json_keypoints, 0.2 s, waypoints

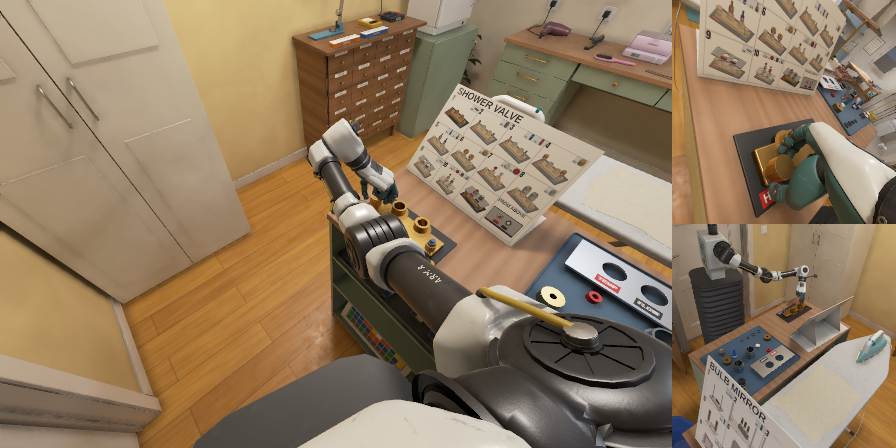R 537 -389 67, 1 0 -100, -58 -82 -1, 42, tips 14 18 124, 24 75 126, 5 75 126, -10 42 57, -22 41 51. Base. Head -25 50. Camera 68 -36 642, 57 -27 -77, -42 -91 0
{"arm": {"points": [536.5, -389.2, 187.5, 555.0, -363.6, 67.6, 519.3, -414.2, 67.3], "thumb": [13.7, 18.1, 124.3], "index": [23.9, 75.0, 125.8], "middle": [5.1, 75.0, 125.7], "ring": [-9.7, 42.4, 57.0], "little": [-21.9, 41.0, 51.4]}, "base": [0.0, 0.0, 0.000], "head": [-0.437, 0.873]}

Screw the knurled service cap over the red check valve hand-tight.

{"arm": {"points": [535.6, -388.0, 188.0, 543.6, -355.1, 68.1, 528.0, -420.6, 67.9], "thumb": [14.4, 15.6, 124.2], "index": [23.9, 78.5, 125.8], "middle": [6.1, 77.9, 125.6], "ring": [-9.8, 41.0, 62.1], "little": [-21.3, 40.0, 55.4]}, "base": [-0.1, 0.1, 0.000], "head": [-0.435, 0.873]}
